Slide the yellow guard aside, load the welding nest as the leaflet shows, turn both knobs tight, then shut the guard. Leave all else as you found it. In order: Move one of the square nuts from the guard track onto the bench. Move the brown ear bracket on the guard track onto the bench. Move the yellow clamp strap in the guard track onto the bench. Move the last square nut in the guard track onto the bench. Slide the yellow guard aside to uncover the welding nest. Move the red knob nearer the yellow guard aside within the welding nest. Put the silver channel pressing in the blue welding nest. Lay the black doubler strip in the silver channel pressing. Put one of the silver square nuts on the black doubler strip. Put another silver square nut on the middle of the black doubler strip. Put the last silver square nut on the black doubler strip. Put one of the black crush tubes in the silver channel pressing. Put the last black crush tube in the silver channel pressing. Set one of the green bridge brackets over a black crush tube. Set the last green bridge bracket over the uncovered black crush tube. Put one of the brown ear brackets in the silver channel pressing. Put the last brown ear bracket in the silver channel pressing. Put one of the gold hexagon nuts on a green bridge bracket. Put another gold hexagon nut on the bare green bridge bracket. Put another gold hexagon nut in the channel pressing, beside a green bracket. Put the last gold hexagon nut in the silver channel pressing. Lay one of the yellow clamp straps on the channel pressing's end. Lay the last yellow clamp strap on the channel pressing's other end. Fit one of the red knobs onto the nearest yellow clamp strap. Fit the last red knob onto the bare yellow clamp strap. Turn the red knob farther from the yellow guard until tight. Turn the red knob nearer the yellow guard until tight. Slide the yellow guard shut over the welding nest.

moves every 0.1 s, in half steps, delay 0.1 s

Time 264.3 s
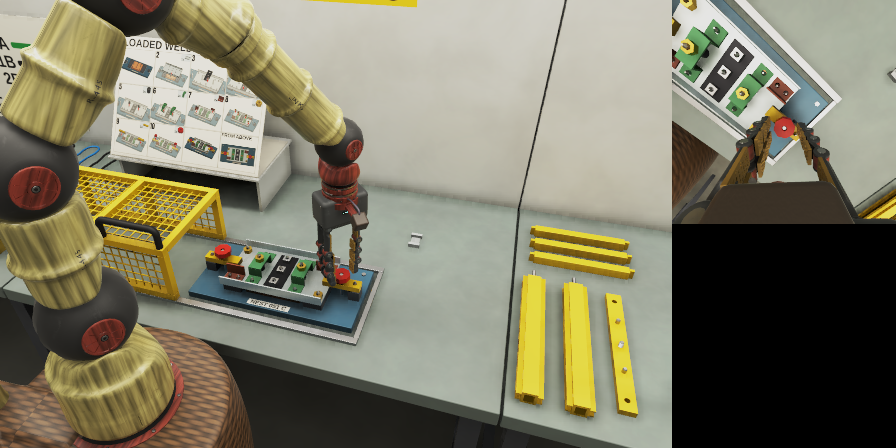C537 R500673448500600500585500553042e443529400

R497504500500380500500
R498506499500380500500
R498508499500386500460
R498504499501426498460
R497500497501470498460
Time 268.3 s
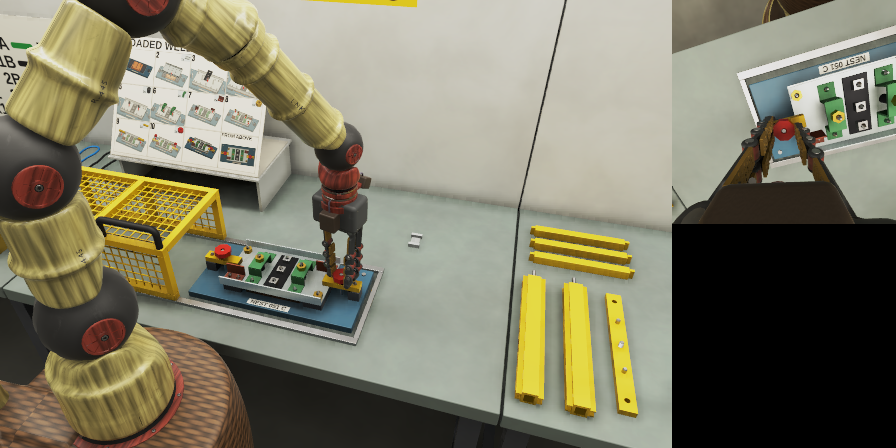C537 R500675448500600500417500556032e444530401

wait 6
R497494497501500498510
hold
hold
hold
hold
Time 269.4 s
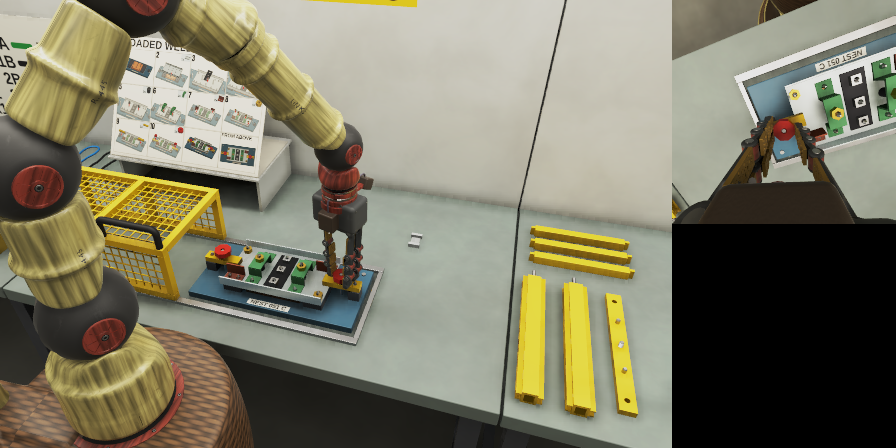C537 R500675448500600500418500558034e444530401

R498498499500500500500
hold
hold
R498492499500474500500
R497484497500430500500
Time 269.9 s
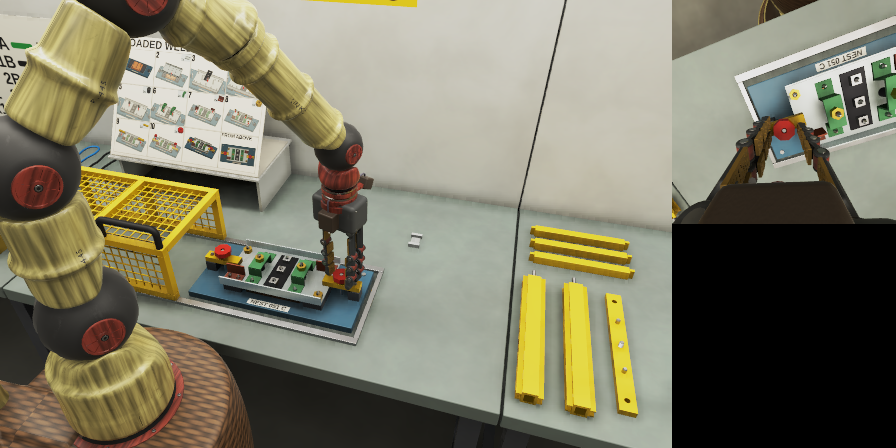C537 R500675448500600500415500553042e444530401

R498482499500394500500
R498488499500380500500
R498494499500378500500
R498496499500380500500
R498496499501380498500
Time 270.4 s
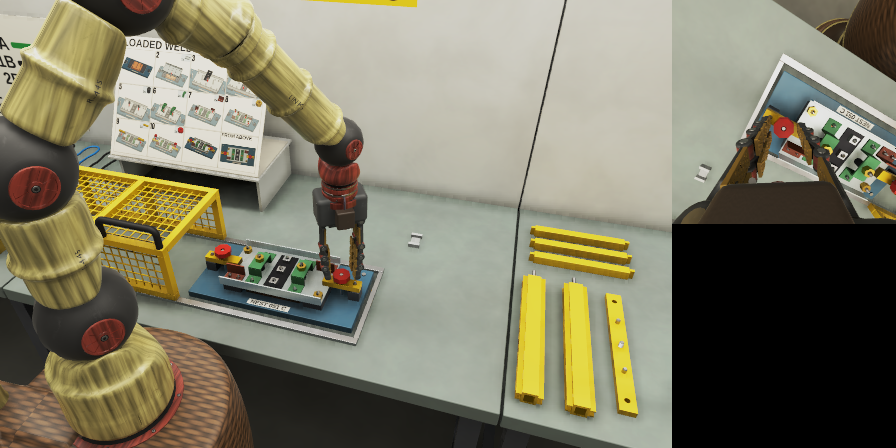C537 R500673448500600500409500458042e443529400

R498496499501380498500
R497496497498378499500
R498496499498378499500
R498498499500380500500
R498498499500380500500
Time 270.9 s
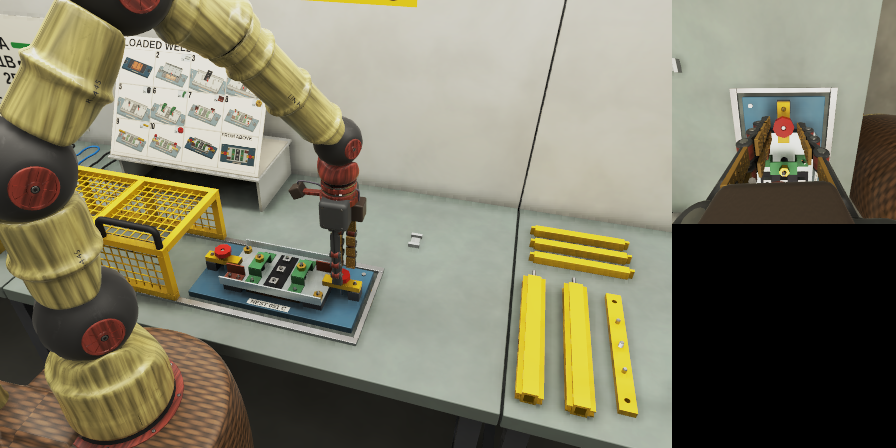C537 R500672448500600500492500400042e443529400

R497496497500380500500
R498496499498378499500
R498496499498378499500
R498498499500380500500
R498496499500380500500
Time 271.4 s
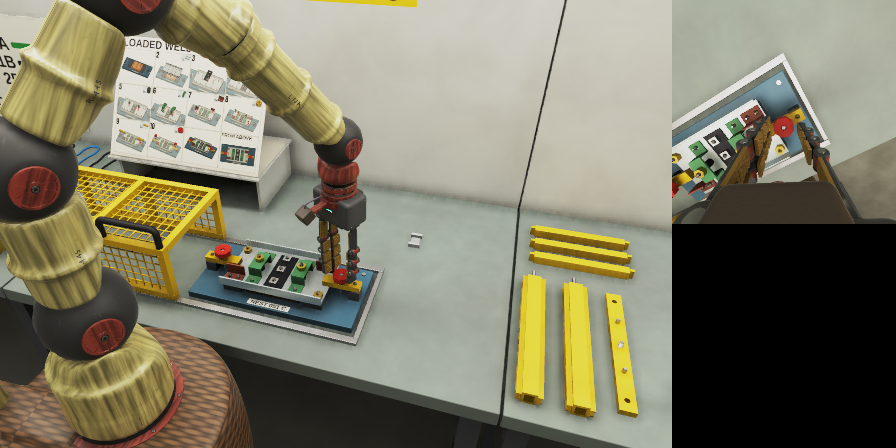C537 R500672448500600500577500436042e443529400

R498496499500380500500
R498496499501378498500
R498498499501378498500
R497496497498380499500
R497496497498380499500
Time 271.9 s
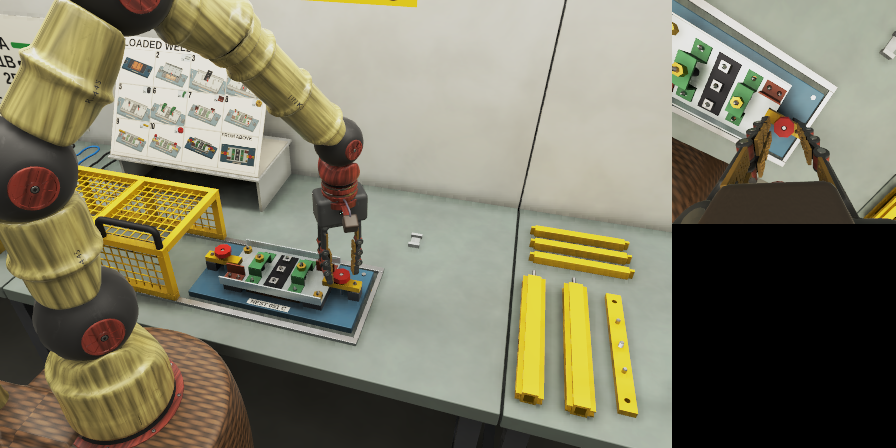C537 R500672448500600501594500535042e443529400

R497498500500380500500
R498504499500378500500
R498506499500378500500
R498506499501380498500
R498504499501406498460
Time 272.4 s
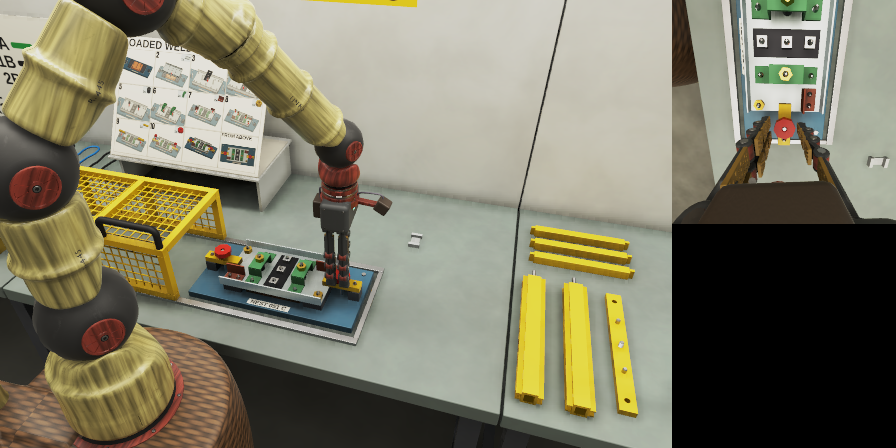C537 R500674448500600500505500600042e444530401

R497502497500450500460
R497498497500484500460
hold
R498496499
R498498499500500500460
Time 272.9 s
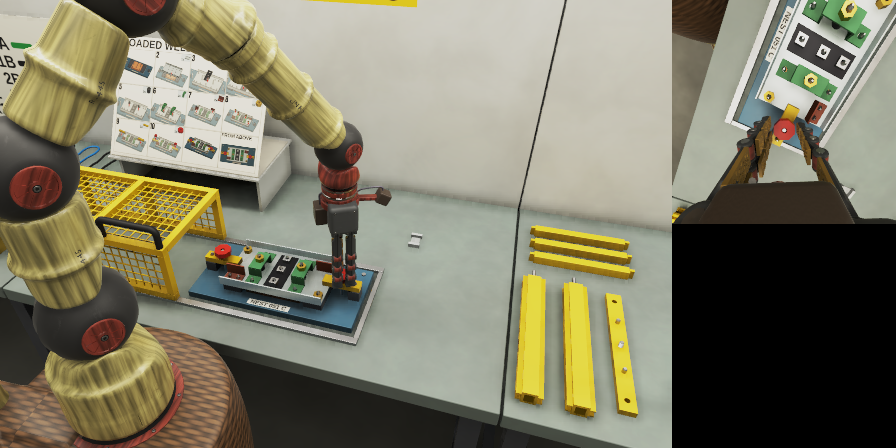C537 R500674448500600500483500598034e444530401

hold
hold
hold
hold
R498498499500526500500
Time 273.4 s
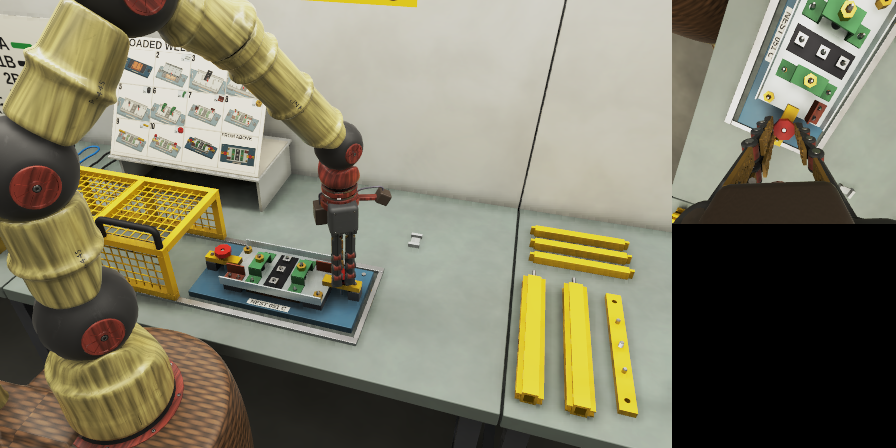C537 R500674448500600500483500598032e444530401

R498498499500572500500
R498498499500606500500
R498498499500618500500
R500498497500620500500
R500498497500622500500
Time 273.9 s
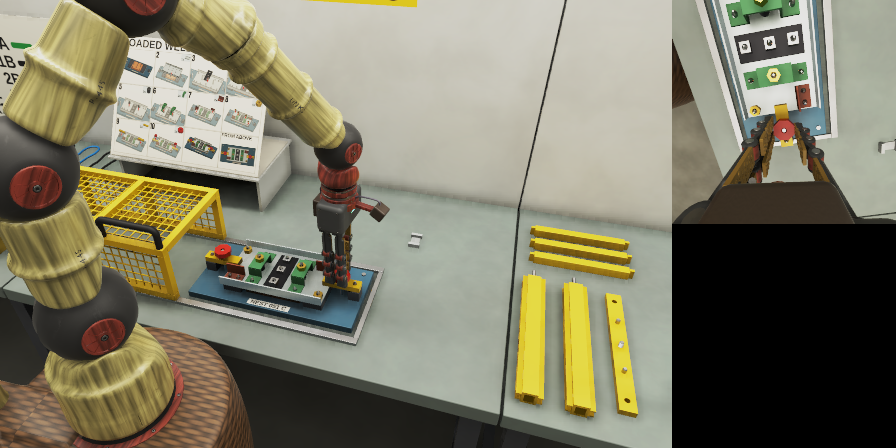C537 R500674448500600500552500585032e444530401

R498498496500622500500
R498498496500622500500
R498498496502620501500
R498498496502620501500
R498498496500622500500
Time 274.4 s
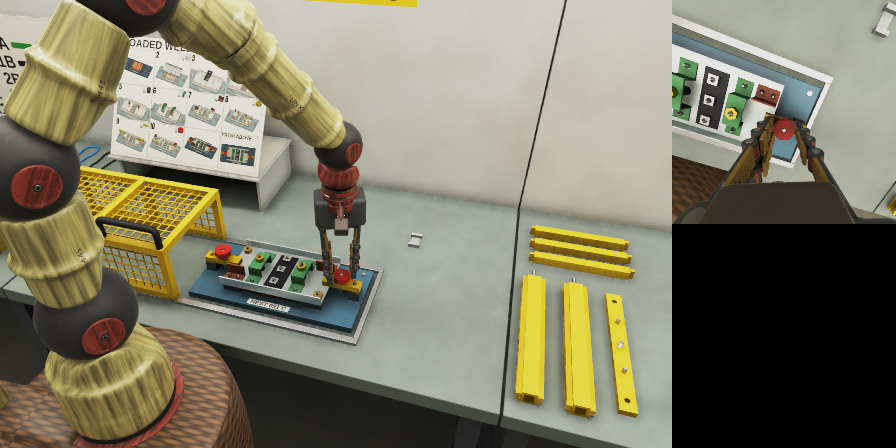C537 R500674448500600500600500496032e444530401

R498498496500622500500
R497498497500622500500
R495498496502620501500
R495498496502620501500
R495498496502620501500
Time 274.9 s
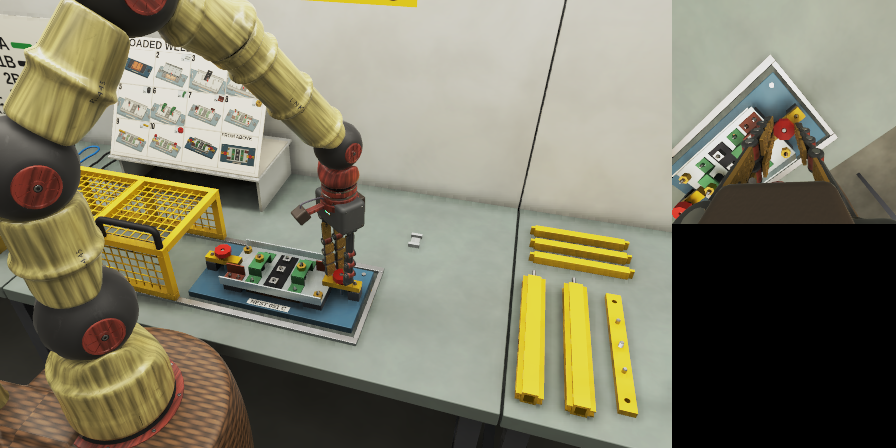C537 R500674448501600500546500411032e444530401

R495498496502622501500
R497498497502622501500
R497498497502622501500
R497498497502620501500
R496498499502620501500
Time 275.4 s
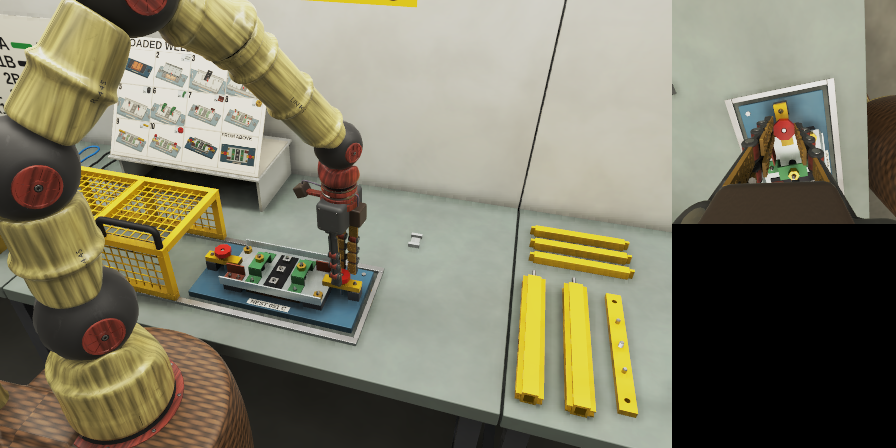C537 R500674448500600499445500417032e444530401

R496498499503620500500
R496498499503622500500
R496498499503622500500
R496498499503622500500
R497498500501620498500
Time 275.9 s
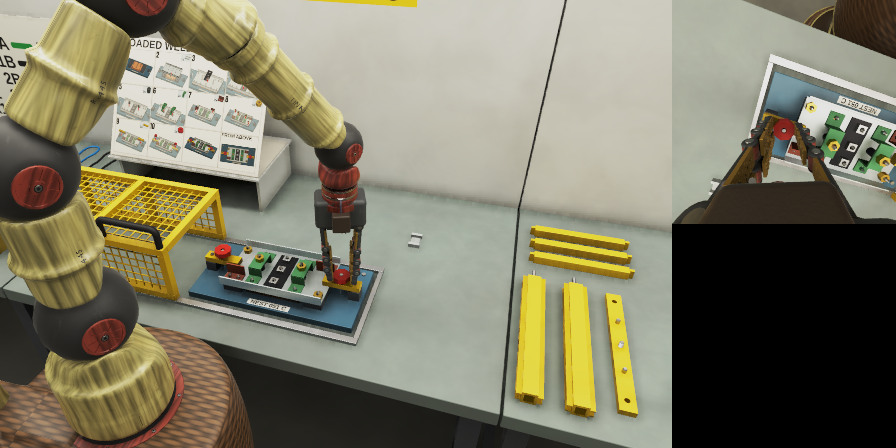C537 R500675448500600500400500507032e444530401

R498498499500596500500
R498498499500552500500
hold
hold
hold
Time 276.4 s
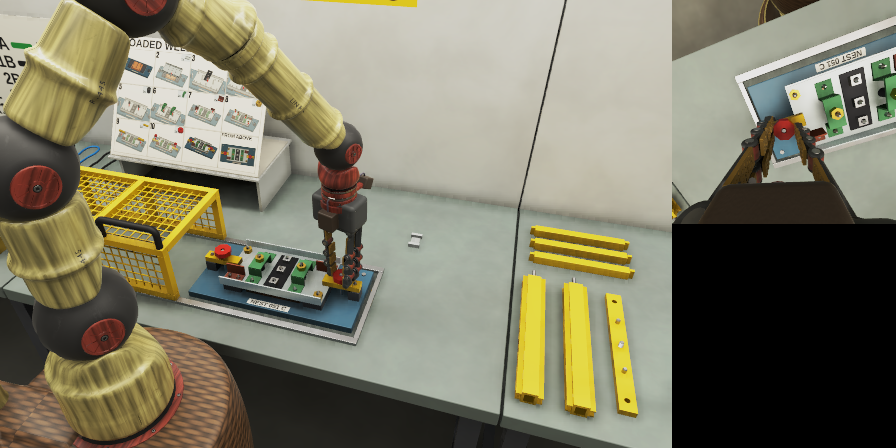C537 R500675448500600500418500558032e444530401

R498498499500498500510
hold
hold
hold
hold
hold
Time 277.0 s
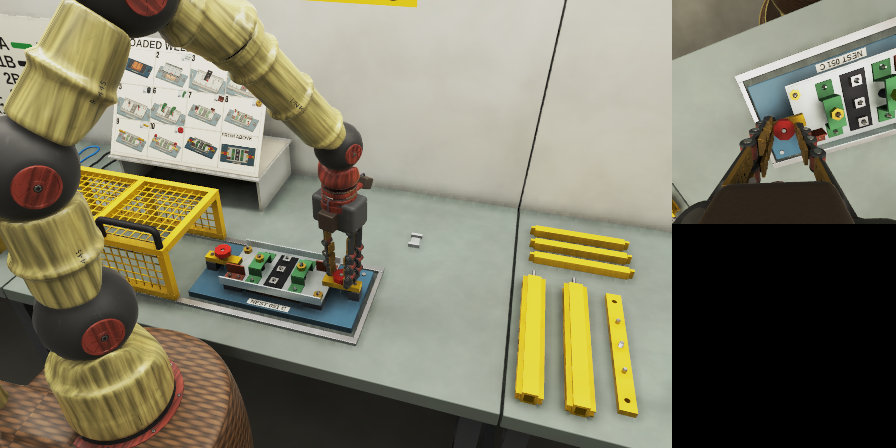C537 R500675448500600500418500557039e444530401

hold
hold
R498492499500476500500
R498484499500430500500
R498482499501394498500
R497488497501382498500
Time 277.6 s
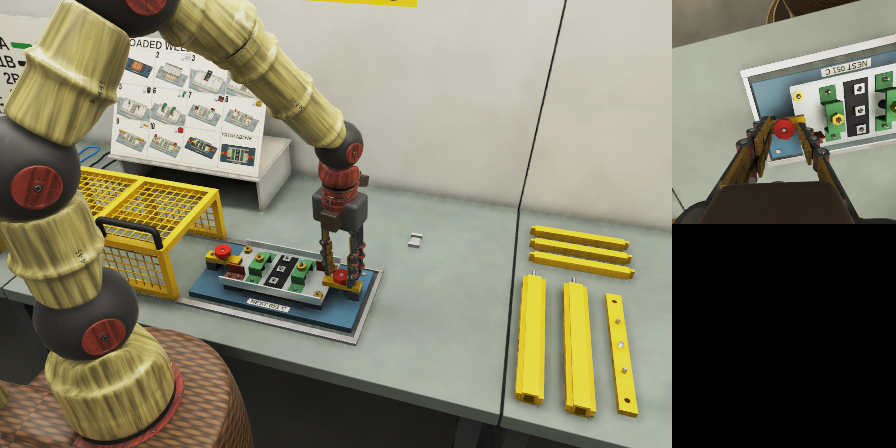C537 R500674448500600500408500539042e444530401

R497494497500380500500
R498496499500378500500
R500496500498378499500
R498496499498380499500
R497496497500380500500
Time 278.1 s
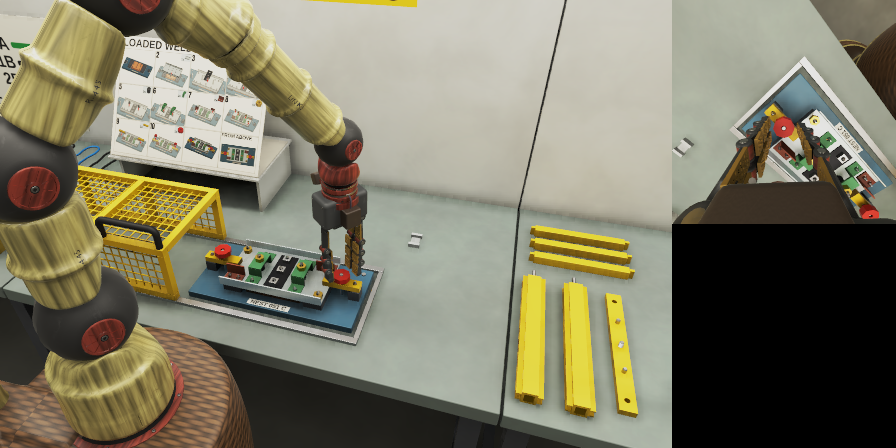C537 R500673448500600500427500432042e443529400

R497498497500380500500
R498498499500378500500
R498496499498378499500
R498496499498380499500
R498496499500380500500
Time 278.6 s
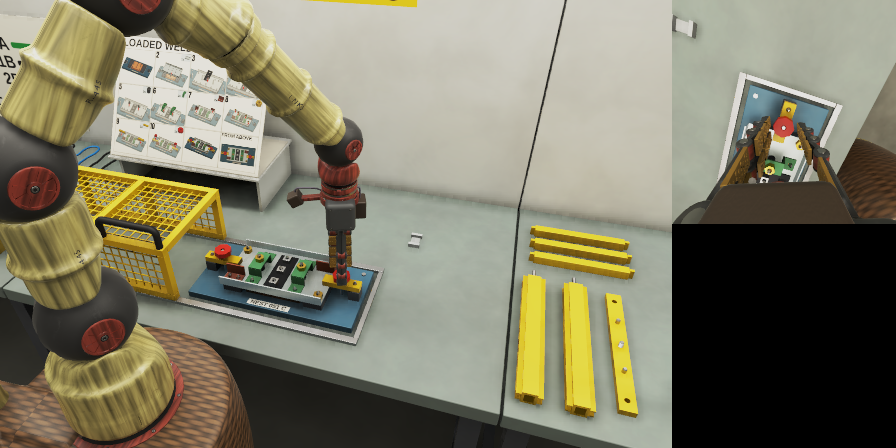C537 R500673448500600500513500401042e443529400

R498496499500380500500
R498496499500378500500
R498498499500378500500
R498498499500380500500
R498496499501380498500
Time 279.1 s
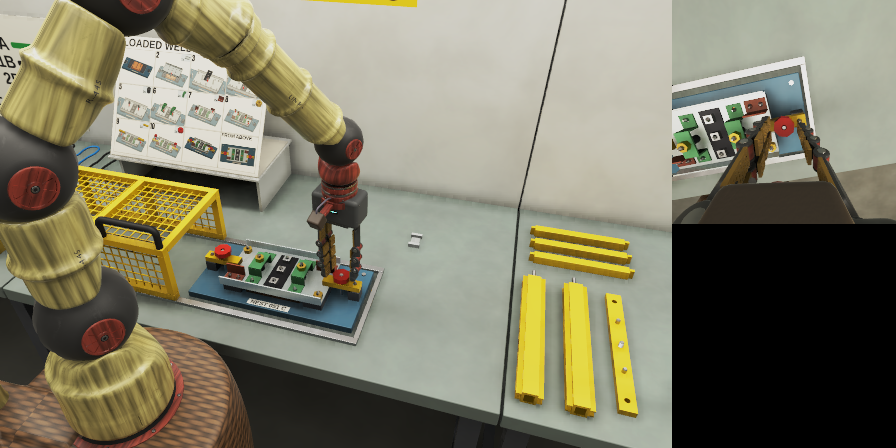C537 R500672448499600500593501463042e443529400

R497496497500380497500
R497496497500378497500
R498496499498378499500
R498498499500380500500
R498504499500380500500
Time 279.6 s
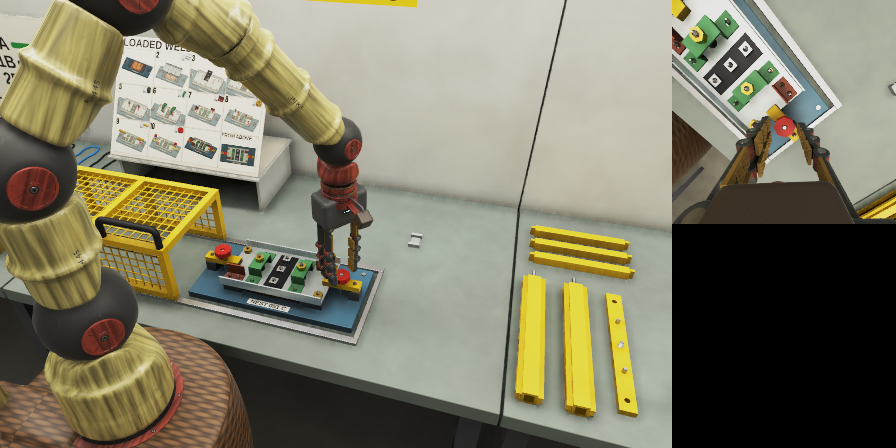C537 R500672448500600500578500563042e443529400

R498506499500380500500
R498506499500378500500
R497504500500404500460
R497502497501450498460
R498498499501486498460
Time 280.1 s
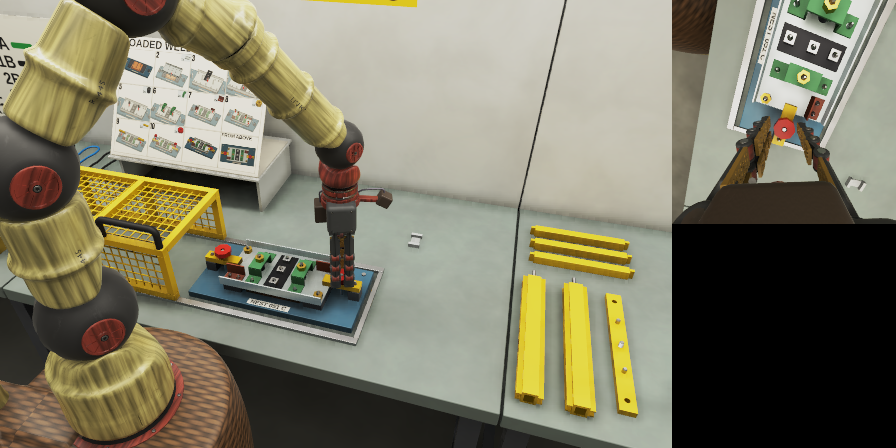C537 R500674448499600500489500599042e444530401

hold
R498496499500500500463
hold
hold
hold
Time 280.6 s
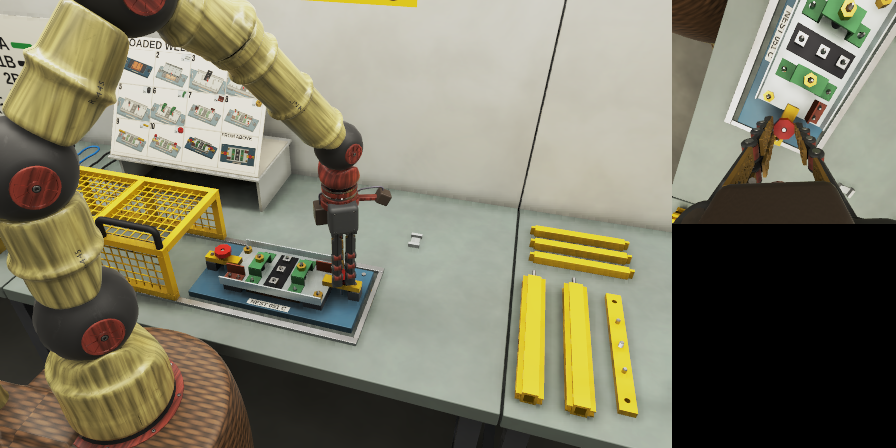C537 R500674448500600501483499598033e444530401

hold
hold
R497496497500524500500
R497498497500564500500
R497498497500596500500
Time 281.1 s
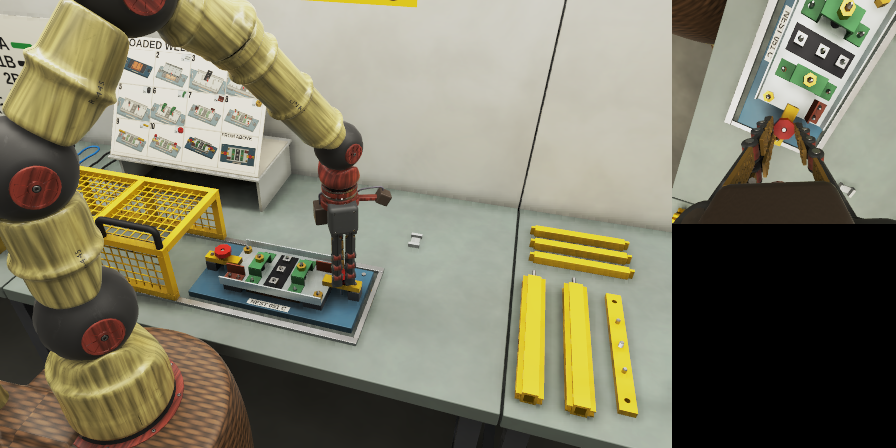C537 R500674448500600501488499599032e444530401

R497498497500608500500
R497498497500610500500
R497498497502610501500
R497498497502610501500
R497498497502612501500
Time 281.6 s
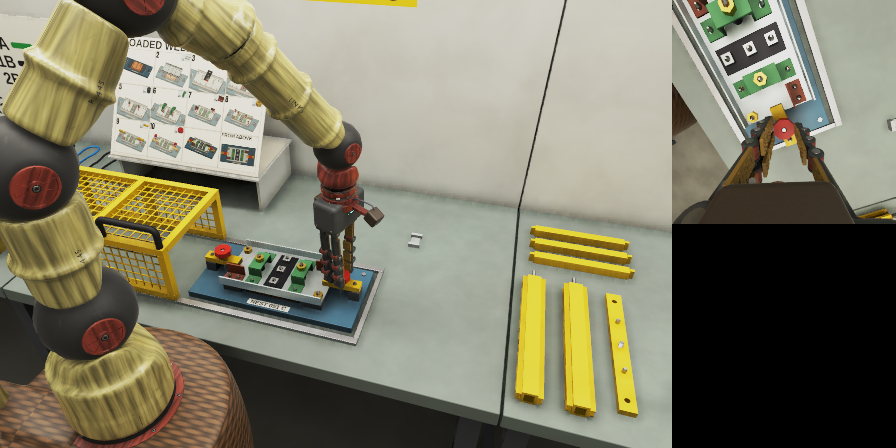C537 R500674448500600500570500571032e444530401

R497498497502612501500
R497498497502610501500
R497498497502610501500
R497498497502610501500
R497498497502610501500
